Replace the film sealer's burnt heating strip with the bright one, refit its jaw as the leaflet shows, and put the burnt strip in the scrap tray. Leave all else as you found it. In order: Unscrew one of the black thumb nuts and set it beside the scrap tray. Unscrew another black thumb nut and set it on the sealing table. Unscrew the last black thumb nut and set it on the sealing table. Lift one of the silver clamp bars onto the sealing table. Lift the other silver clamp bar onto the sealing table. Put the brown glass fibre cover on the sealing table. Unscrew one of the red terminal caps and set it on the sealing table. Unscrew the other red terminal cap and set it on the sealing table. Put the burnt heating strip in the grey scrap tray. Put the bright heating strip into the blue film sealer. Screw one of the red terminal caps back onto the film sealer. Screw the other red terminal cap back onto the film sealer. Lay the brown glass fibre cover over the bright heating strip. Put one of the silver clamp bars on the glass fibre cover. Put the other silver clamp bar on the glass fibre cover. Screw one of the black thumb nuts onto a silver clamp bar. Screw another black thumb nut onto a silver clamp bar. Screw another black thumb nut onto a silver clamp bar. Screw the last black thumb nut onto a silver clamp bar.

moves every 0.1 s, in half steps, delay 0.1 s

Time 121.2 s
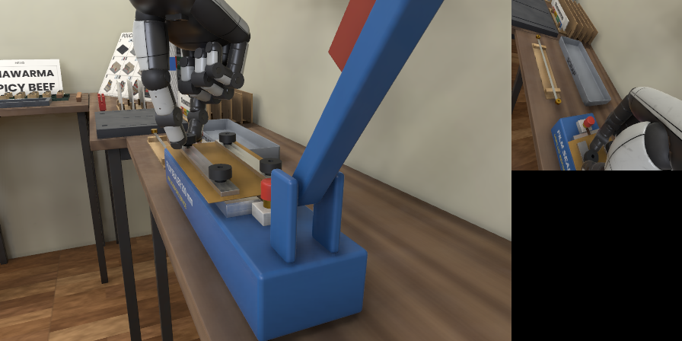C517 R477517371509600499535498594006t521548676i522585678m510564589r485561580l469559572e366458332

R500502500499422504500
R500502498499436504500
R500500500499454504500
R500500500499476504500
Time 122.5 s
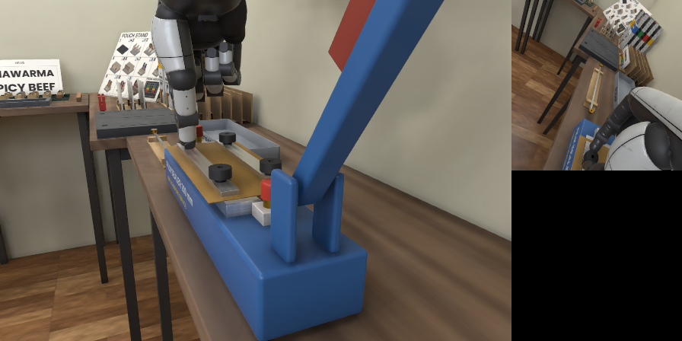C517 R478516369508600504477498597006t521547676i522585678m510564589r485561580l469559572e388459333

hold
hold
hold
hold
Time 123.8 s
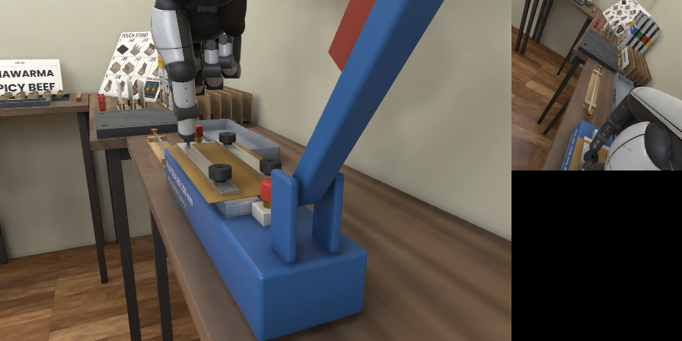C517 R478514369507600504477498597006t521547676i522585678m510564589r485561580l469559572e388459333

hold
hold
R498494500500502500500
R500488500500506500500
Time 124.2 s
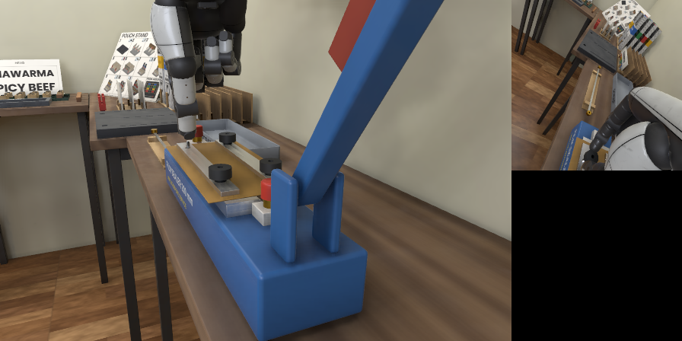C517 R478513369507600504477498597006t521547676i522585678m510564589r485561580l469559572e388459333

R505484505500510500500
R510486510500512500500
R518490522500516500500
R523494529500520500500
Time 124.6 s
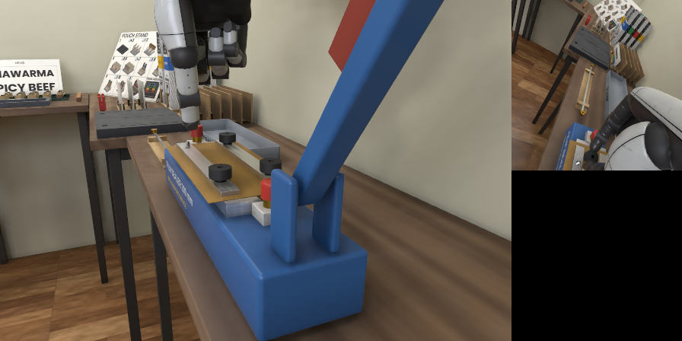C517 R479511371507600503485498599006t521547676i522585678m510564589r485561580l469559572e388459333

R528496536500524498500
R530498538502526498500
R535500543502530498500
R538500548501530496500
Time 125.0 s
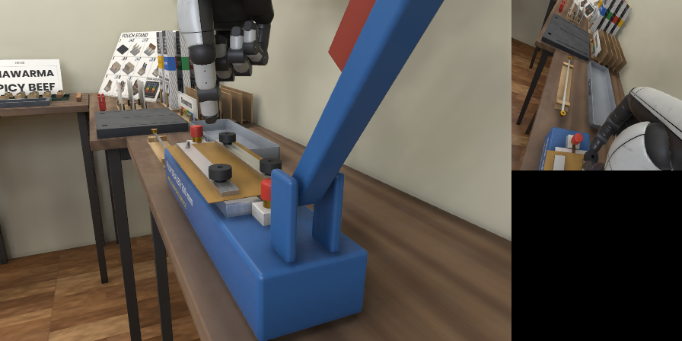C517 R486510379506600501503499600006t521547676i522585678m510564589r485561580l469559572e389460335

R543496553501532496500
R545496553503534496500
R543498553503534496500t502509497
R541498552501536494500
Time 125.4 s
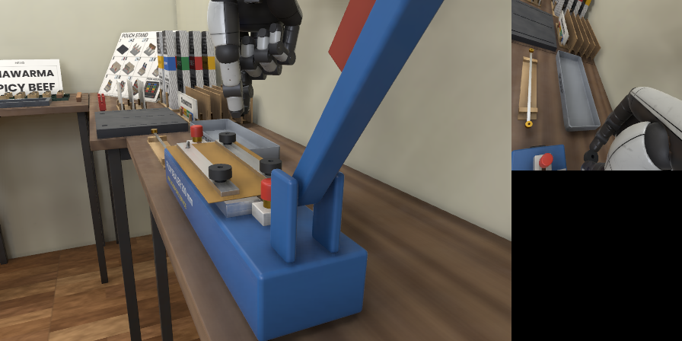C517 R495510391506600499527499596006t521547676i522585678m510564589r485561580l469559572e392461337

R540508550501536494500
R534518547503534496500
R525534539503532496500
R500500500500500500500t500508498i502489497
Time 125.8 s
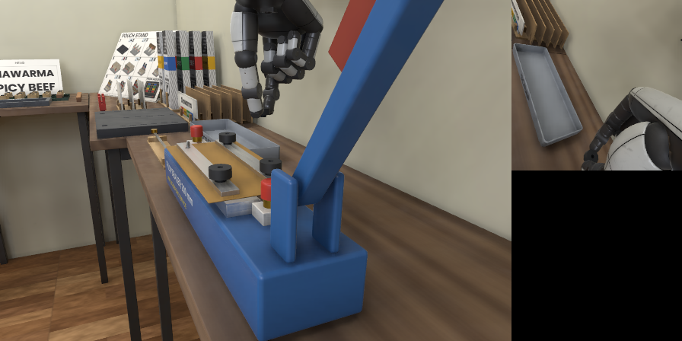C517 R502513401506600497548500588006t522547676i522585678m510564589r485561580l469559572e395461340

hold
R502502498500502500500
hold
hold
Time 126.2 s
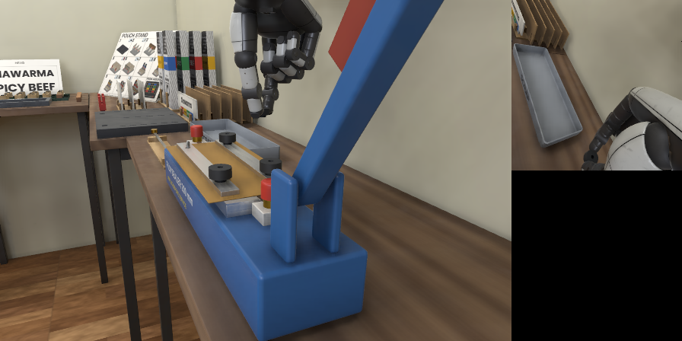C517 R502512401506600498549499587006t521547676i523584678m510564589r485561580l469559572e394461340

R498500498
R492502497500504500500
R487506495500508500500
R482516499500514500500
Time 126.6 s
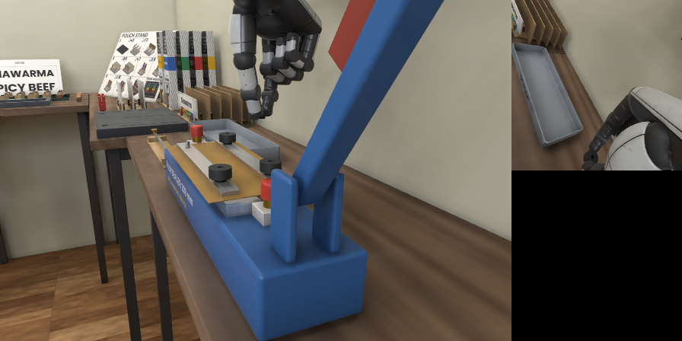C517 R501513401506600497551499586006t521547676i523584678m510564589r485561580l469559572e394461339

R482528501500522500500
R489540506500526498500t502510498
R498546510498528498500
R508550514498530498500
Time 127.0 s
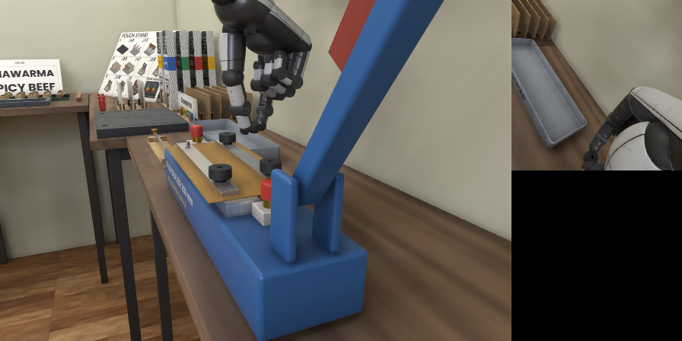C517 R499520402506600497564499577006t522547676i523584678m510564589r485561580l469559572e387460338

R516548515500532498500
R522540514500528498500
R524532513500524498500
R521522510501518496500
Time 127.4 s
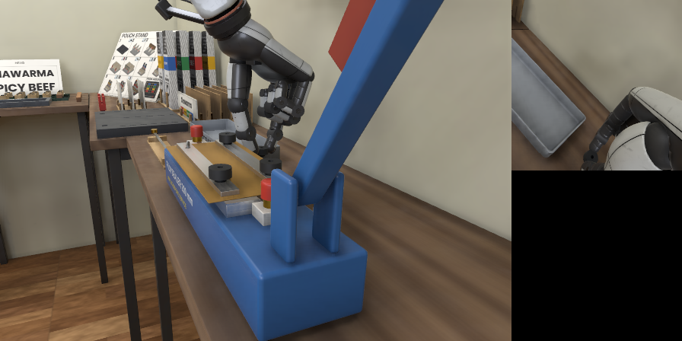C517 R502529405505600495578499563006t522547677i523584678m510564589r485561580l469559572e388460339

R513514506501512496500
R506506503
hold
R500498498
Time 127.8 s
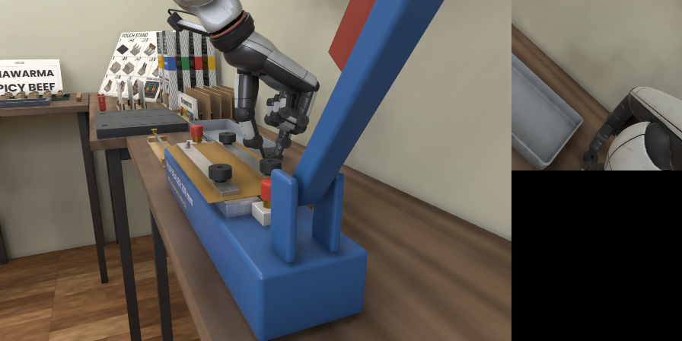C517 R505533407505600495584498555006t522547677i523584678m510564589r485561580l469559572e389460341

hold
hold
hold
R498498498
R499498496
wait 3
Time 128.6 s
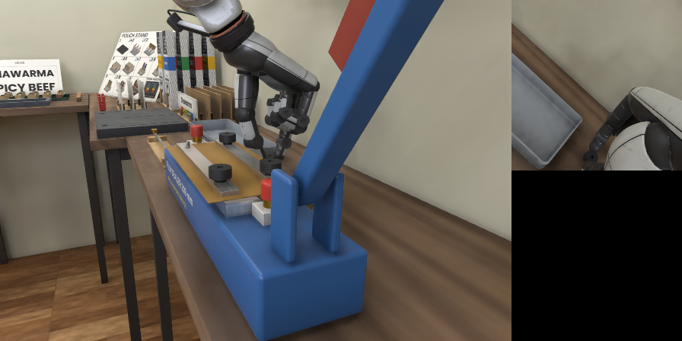C517 R505533407506600495584498555006t522547677i523584678m510564589r485561580l469559572e389460341

hold
R498500500
R498502500
R498502500
R500502500
R500502500
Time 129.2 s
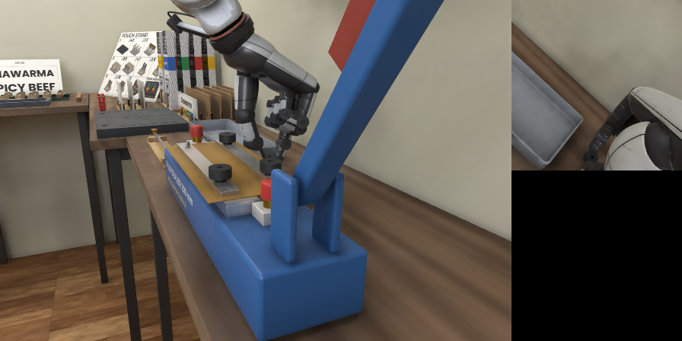C517 R505534407506600495584498555006t522547677i523584678m510564589r485561580l469559572e389460341

hold
R498500498
R498502498
R498502498
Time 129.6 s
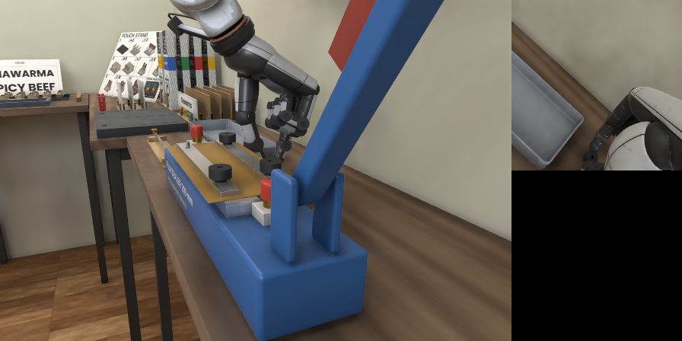C517 R505535407506600495584498555006t522547677i523584678m510564589r485561580l469559572e390460341

R498502498
hold
R498500498
R498502498
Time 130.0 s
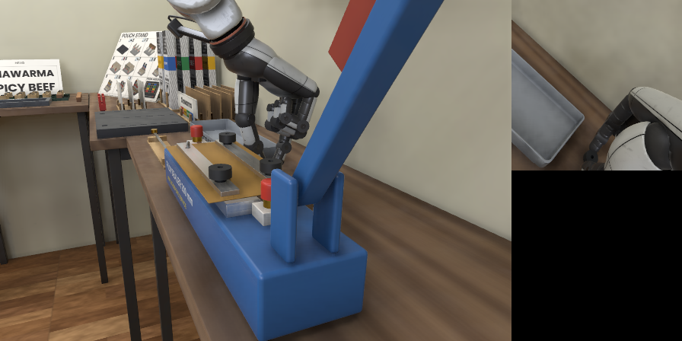C517 R505535407506600495584498555006t522547677i523584678m510564589r485561580l469559572e390460341

Rt502510497i501491497
R500502500
R500502500
R498502500
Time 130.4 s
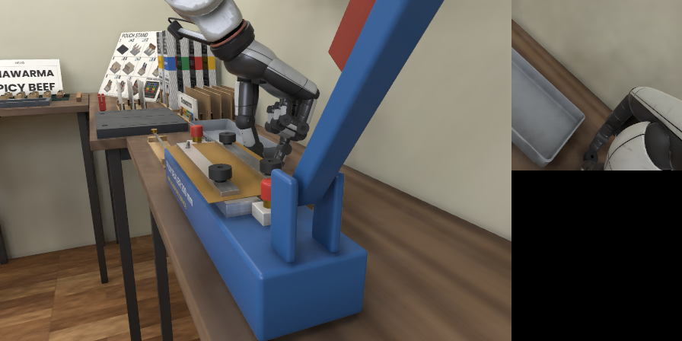C517 R505536407506600495584498555006t523547676i522584678m510564589r485561580l469559572e390460341

R498502498
hold
R498502500
R498502500
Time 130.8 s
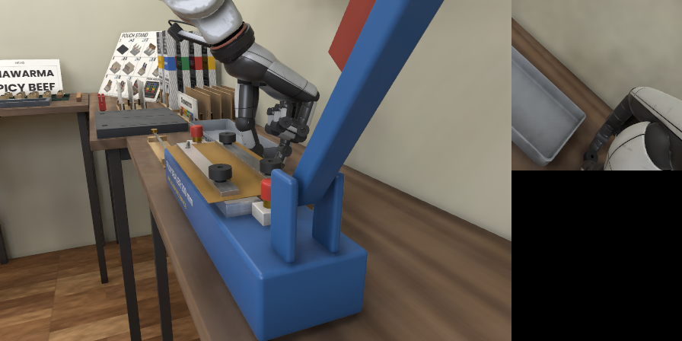C517 R505537407506600495584498555006t523547676i522584678m510564589r485561580l469559572e390460341

R498502500
hold
R498498498
hold
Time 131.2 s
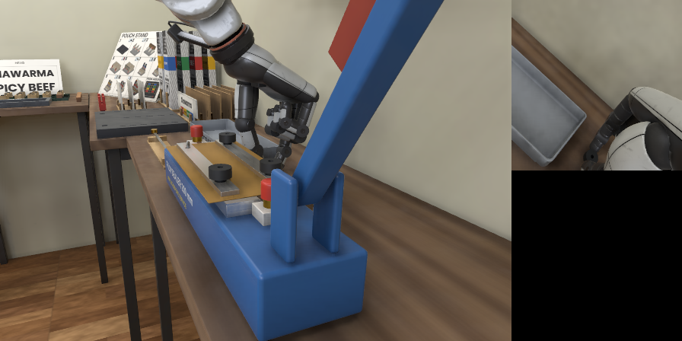C517 R505537407506600495584498555006t523547676i522584678m510564589r485561580l469559572e390460341

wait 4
Rt501508498i501492498
Rt500503499i500497499
Rt500499500i500501500
Rt500499500i500501500
Rt500499500i500502500
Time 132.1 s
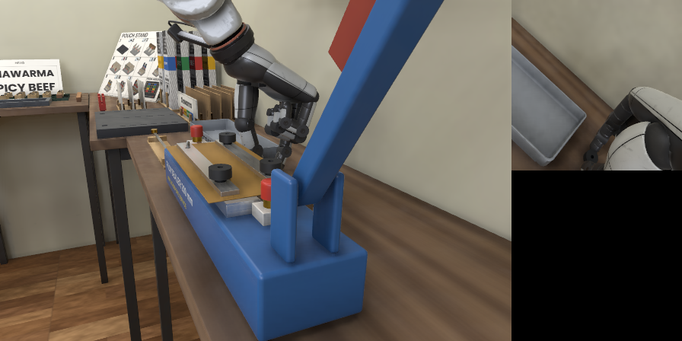C517 R505537407506600495584498555008t523546676i522585678m510564589r485561580l469559572e390460341

Rt500498500i499502500
Rt500496500i499505500m500500501r500500501l500500501
Rt499494500i499508500m500500503r500497504l500499502
Rt499496500i499509500m499498510r500497509l501497507
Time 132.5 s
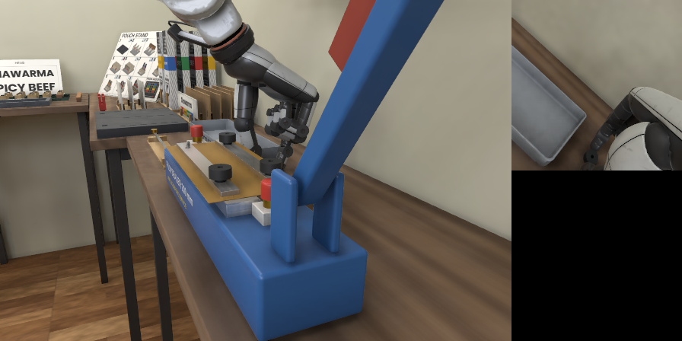C517 R505537407506600495584498555012t522543676i522588678m510564589r486561580l469559572e390460341

Ri499507500m499499506r500499506l502496506
Ri500504500m499499509r500500503l501498507
Ri500501500m500499508r500500503l501500505
Rl500501504
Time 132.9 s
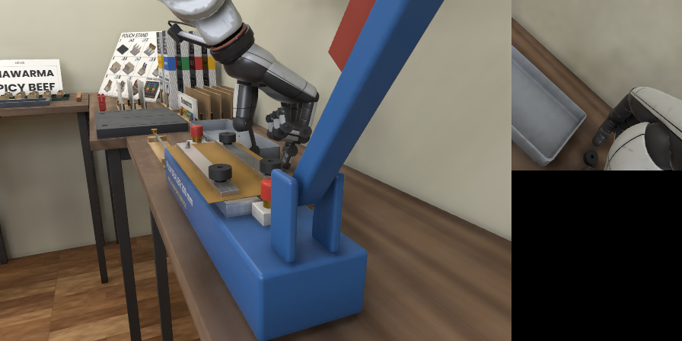C517 R505537407506600495584498555019t522539676i521598678m509562598r486558587l470555580e390460341

Ri500498500r500500503l500500502
Ri500497500m500501502r500500503l500500502
Ri500496500r500500503
hold
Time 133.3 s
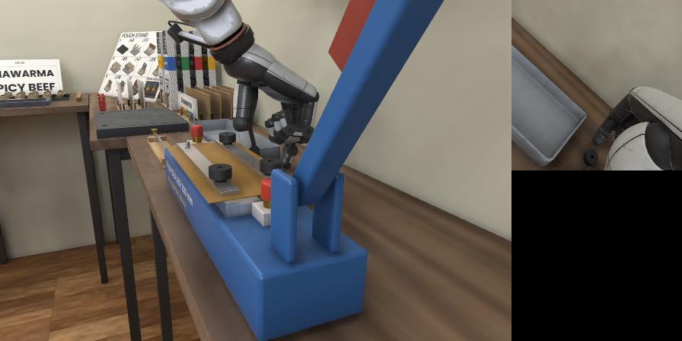C517 R505537407506600495584498555019t522539676i521597678m509561604r486558591l469555584e390460341

Ri500497499
R498500500r500499501
Ri500499500
R498498500
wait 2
R498496500500502500500
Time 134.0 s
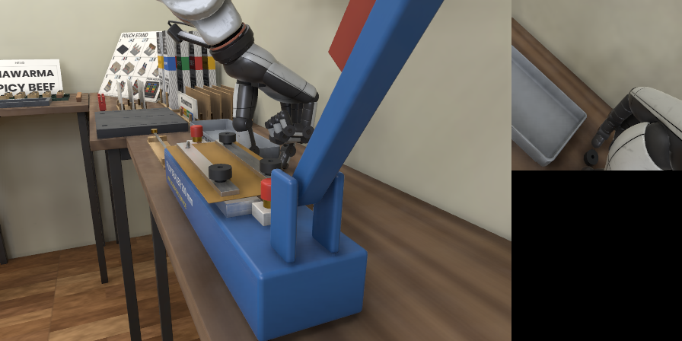C517 R505537407506600495584498555018t521539676i522594678m509562605r486557594l469556585e390460341

R498494500500504500500i499500500
R498490498500508500500
R499486496500512500500
R498480498500514500500
